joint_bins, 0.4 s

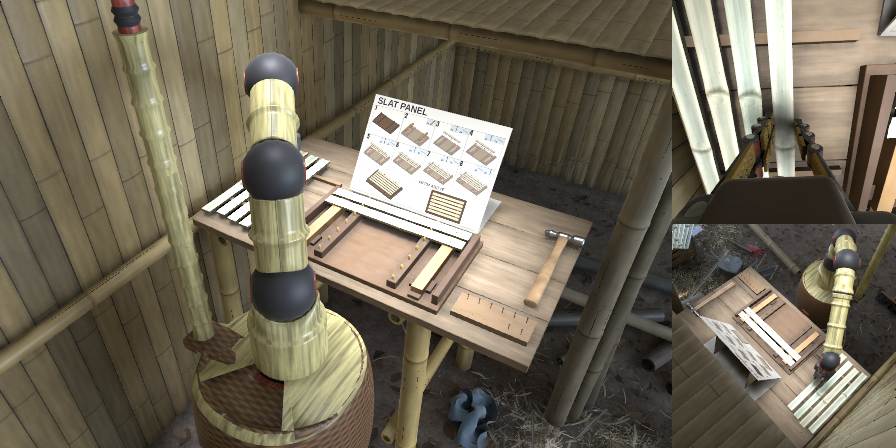R joints -37 17 42 66 0 56 38, 540 391 819, -1 -1 -100, 0 -100 1, 31. Torso joints 75. Base. Camera -522 -485 1713, 66 44 -61, 54 -84 -2

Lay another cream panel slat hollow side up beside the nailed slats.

118 94 133 156 129 129 145 0 128 128 128 128
